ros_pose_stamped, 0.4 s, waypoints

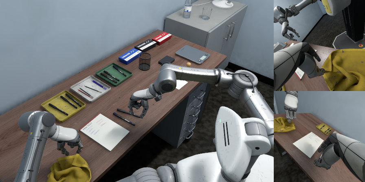R 490 239 131, -18 10 -98, 47 88 0, 17, tips 15 27 135, 16 74 136, 7 47 80, -11 43 72. L 326 525 86, 0 -1 -100, -17 98 -1, 17, tips 15 -27 134, 16 -73 135, 7 -47 80, -11 -44 71. Camera -266 318 935, 75 -8 -65, -8 -100 3
right_pose: {position: {x: 0.4902, y: 0.2386, z: 0.1313}, orientation: {x: -0.241, y: -0.965, z: -0.028, w: 0.102}}
right_gripper: {position: 0.0171}
right_thumb: {thumb_x: 0.0147, thumb_y: 0.0271, thumb_z: 0.1346}
right_index: {index_x: 0.0162, index_y: 0.0738, index_z: 0.1355}
right_middle: {middle_x: 0.0068, middle_y: 0.0469, middle_z: 0.0804}
right_ring: {ring_x: -0.0108, ring_y: 0.0432, ring_z: 0.0717}
left_pose: {position: {x: 0.3256, y: 0.5253, z: 0.0860}, orientation: {x: 0.088, y: -0.996, z: 0.003, w: 0.002}}
left_gripper: {position: 0.0166}
left_thumb: {thumb_x: 0.0148, thumb_y: -0.0274, thumb_z: 0.1341}
left_index: {index_x: 0.0160, index_y: -0.0732, index_z: 0.1351}
left_middle: {middle_x: 0.0069, middle_y: -0.0471, middle_z: 0.0804}
left_ring: {ring_x: -0.0111, ring_y: -0.0438, ring_z: 0.0711}

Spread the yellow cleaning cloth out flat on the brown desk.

right_pose: {position: {x: 0.4901, y: 0.2388, z: 0.1313}, orientation: {x: -0.241, y: -0.965, z: -0.028, w: 0.102}}
right_gripper: {position: 0.0173}
right_thumb: {thumb_x: 0.0148, thumb_y: 0.0271, thumb_z: 0.1346}
right_index: {index_x: 0.0167, index_y: 0.0736, index_z: 0.1355}
right_middle: {middle_x: 0.0067, middle_y: 0.0473, middle_z: 0.0808}
right_ring: {ring_x: -0.0108, ring_y: 0.0427, ring_z: 0.0713}
left_pose: {position: {x: 0.3224, y: 0.5157, z: 0.0220}, orientation: {x: -0.103, y: -0.995, z: 0.002, w: 0.001}}
left_gripper: {position: 0.0168}
left_thumb: {thumb_x: 0.0147, thumb_y: -0.0278, thumb_z: 0.1342}
left_index: {index_x: 0.0158, index_y: -0.0737, index_z: 0.1352}
left_middle: {middle_x: 0.0067, middle_y: -0.0474, middle_z: 0.0804}
left_ring: {ring_x: -0.0112, ring_y: -0.0438, ring_z: 0.0712}
